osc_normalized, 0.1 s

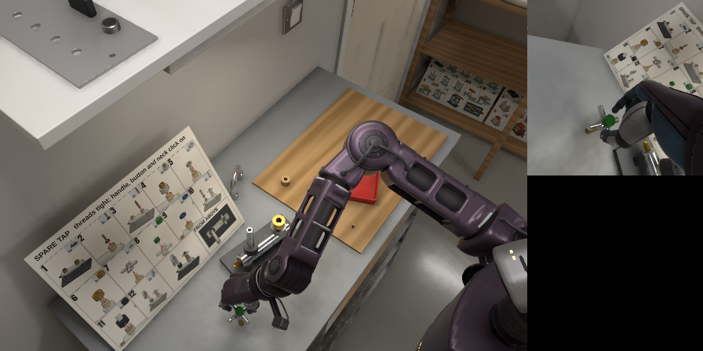R 443 153 85, 0 1 -100, 85 53 0, 19, tips 12 17 104, 13 61 105, 5 36 58, -9 35 51, -18 33 46. Base. Camera 193 365 965, 39 -47 -79, -78 -63 -1

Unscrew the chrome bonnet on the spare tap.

[0.007, -0.022, 0.071, 0.001, 0.000, -0.077, 0.51, 0.000, 0.000, 0.000, 0.000, 0.000, 0.000, 0.000, 0.004, 0.012, 0.000, 0.001, 0.009, 0.000, 0.000, 0.000, 0.000, 0.000, 0.000]
